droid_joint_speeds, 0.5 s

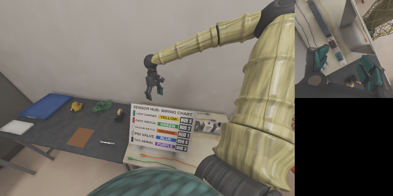R joints 146 45 28 116 -54 -74 29, 597 -312 1238, -23 -4 -97, -20 98 1, 88. Torso joints 823. Base. Camera 126 -37 1680, 69 -32 -65, -42 -91 0

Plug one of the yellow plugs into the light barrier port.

[-0.40, -0.18, 0.13, 0.00, -0.26, 0.25, -0.36, 0.45, -0.002, 0.000, 0.000, 0.000]
